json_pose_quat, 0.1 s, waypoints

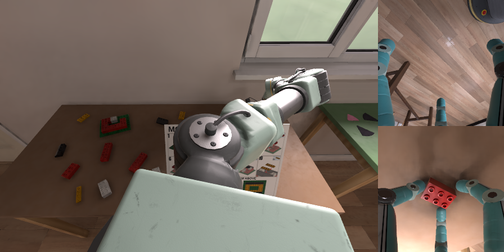R -205 -734 780, 0 0 -100, -86 -52 0, 55, tips 0 -36 147, 31 18 148, -30 18 148. L 49 606 1086, 0 0 -100, 0 -100 0, 142, tips 0 82 147, 71 -41 147, -71 -41 147. Base. Head -78 47. Camera 37 -78 1401, 14 -66 -73, -98 -21 0
{"right": {"position": [-0.205, -0.734, 0.780], "rotation": [0.001, -0.871, 0.491, -0.001], "gripper": 0.055, "thumb": [0.000, -0.036, 0.147], "index": [0.031, 0.018, 0.148], "middle": [-0.030, 0.018, 0.148]}, "left": {"position": [0.049, 0.606, 1.086], "rotation": [0.000, -1.000, 0.001, 0.001], "gripper": 0.142, "thumb": [0.000, 0.082, 0.147], "index": [0.071, -0.041, 0.147], "middle": [-0.071, -0.041, 0.147]}, "base": [0.000, 0.000, 0.000], "head": [-1.357, 0.824]}

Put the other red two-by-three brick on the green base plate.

{"right": {"rotation": [0.001, -0.871, 0.492, -0.002], "gripper": 0.028, "thumb": [0.000, -0.035, 0.147], "index": [0.020, 0.011, 0.147], "middle": [-0.020, 0.012, 0.147]}, "head": [-1.352, 0.824]}
